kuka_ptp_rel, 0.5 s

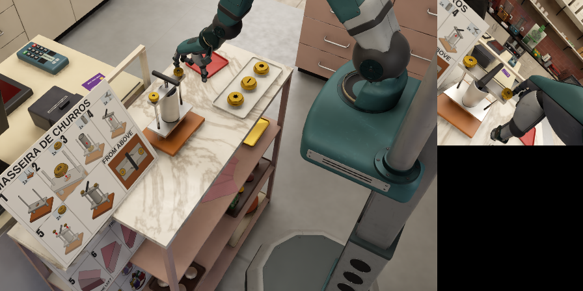R joints 2 37 125 -19 0, 555 -6 215, 0 0 -100, 100 -5 0, 55, tips 15 0 124, 15 97 124, 6 44 74. Torso joints 938. Base. Camera -27 812 1135, 32 -53 -78, -86 -51 0

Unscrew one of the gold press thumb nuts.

PTP_REL {A1 -1.34, A2 0.31, A3 -1.23, A4 0.98, A5 0.14}
GRIP(52.6)
SET_index({index_x -0.3, index_y -5.6, index_z 0.8})
